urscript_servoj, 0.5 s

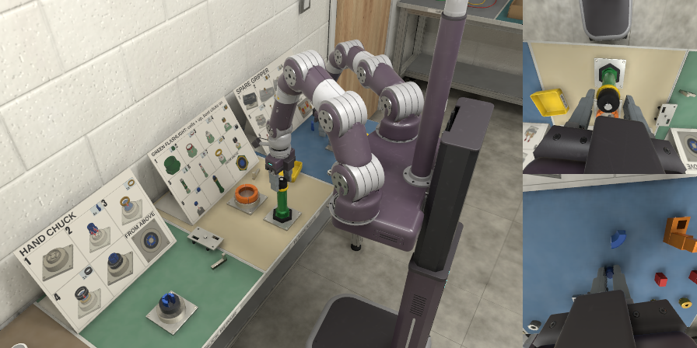R joints 41 81 1 66 0 33 -40, 432 -507 17, -2 1 -100, 0 -100 -1, 15. L joints -30 27 33 99 0 21 -164, 368 12 166, -1 0 -100, 24 97 0, 54. Torso joints 820. Base. Camera -197 1077 1221, 39 -66 -64, -88 -48 -5
servoj([0.7074, 1.4148, 0.0182, 1.1534, -0.0051, 0.5713, -0.7038]) # right
rq_move(215) # right
servoj([-0.5189, 0.4684, 0.5839, 1.7305, 0.0044, 0.3652, -2.8694]) # left
rq_move(109) # left
set_torso([0.820])
set_base([0.000, 0.000, 0.0000])

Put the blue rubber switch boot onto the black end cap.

servoj([0.7086, 1.3582, 0.0310, 1.2064, 0.0012, 0.5508, -0.7101]) # right
rq_move(229) # right
servoj([-0.4958, 0.3814, 0.5570, 1.7815, 0.0097, 0.4287, -2.5298]) # left
rq_move(84) # left
set_base([0.000, 0.000, 0.0002])
